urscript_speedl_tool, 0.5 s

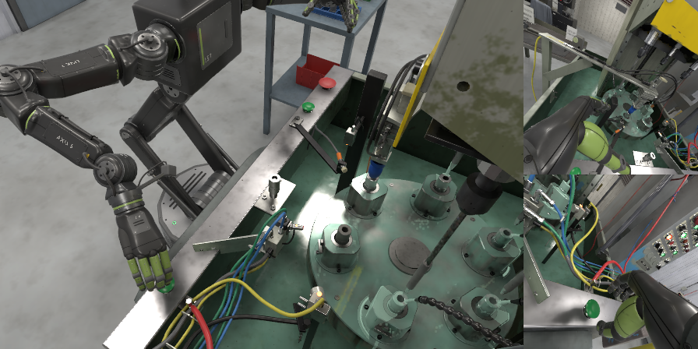R -202 735 362, 2 95 -32, 56 -28 -78, 55, tips 15 12 124, 21 82 125, 4 82 125, -13 82 121, -28 84 109. L 179 482 935, -28 50 -82, -96 -10 27, 96, tips 15 12 123, 21 -106 124, 4 -106 125, -13 -107 122, -28 -104 102. Camera 1719, 1 76 65, 100 -2 0

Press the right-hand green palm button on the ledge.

speedl(in_tool([0.002, 0.005, 0.000, 0.00, 0.00, 0.00]), a=5) # right
rq_move(128) # right
set_thumb([0.000, 0.014, 0.000]) # right
set_index([0.000, -0.013, 0.000]) # right
set_middle([-0.001, -0.012, -0.001]) # right
set_ring([0.000, -0.012, 0.000]) # right
set_little([0.001, -0.013, -0.001]) # right
speedl(in_tool([0.000, 0.000, -0.001, 0.00, 0.00, 0.00]), a=5) # left
rq_move(0) # left
set_thumb([0.000, 0.000, 0.000]) # left
set_index([0.000, 0.000, 0.000]) # left
set_middle([0.000, 0.000, 0.000]) # left
set_ring([0.000, 0.000, 0.000]) # left
set_little([0.000, 0.000, 0.000]) # left
